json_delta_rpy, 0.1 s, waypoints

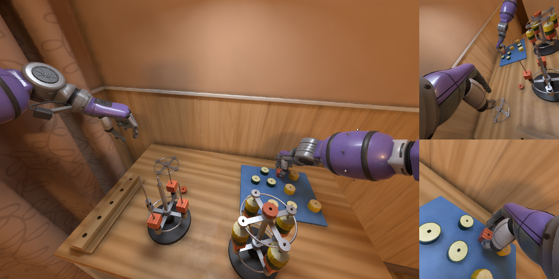R 584 -310 41, 0 0 -100, 98 -17 0, 23, tips 15 28 124, 24 66 126, 7 67 125, -10 41 58. L 524 261 261, 13 -10 -99, -36 92 -14, 10, tips 15 -29 124, 15 -65 125, 7 -43 74, -10 -40 66. Base. Camera 115 0 534, 82 0 -57, 0 -100 0

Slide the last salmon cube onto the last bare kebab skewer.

{"right": {"position": {"x": 0.3, "y": 0.2, "z": 26.8}, "rotation": {"roll": 0.1, "pitch": -0.1, "yaw": 0.4}, "grip": 0.10, "thumb": {"thumb_x": 0.7, "thumb_y": 9.2, "thumb_z": -2.1}, "index": {"index_x": -1.2, "index_y": -4.3, "index_z": -1.0}, "middle": {"middle_x": -0.2, "middle_y": -4.3, "middle_z": -1.6}, "ring": {"ring_x": 0.0, "ring_y": 1.2, "ring_z": -2.4}}, "left": {"position": {"x": -0.5, "y": -0.5, "z": 0.0}, "rotation": {"roll": 0.0, "pitch": 0.1, "yaw": 0.0}, "grip": 0.11, "thumb": {"thumb_x": 0.1, "thumb_y": 0.8, "thumb_z": 0.7}, "index": {"index_x": 0.1, "index_y": -0.1, "index_z": -0.4}, "middle": {"middle_x": -0.1, "middle_y": -0.1, "middle_z": 0.2}, "ring": {"ring_x": 0.0, "ring_y": 0.0, "ring_z": -0.5}}, "base": {"forward": 0.0, "left": 0.4, "turn_left": 0.0}}
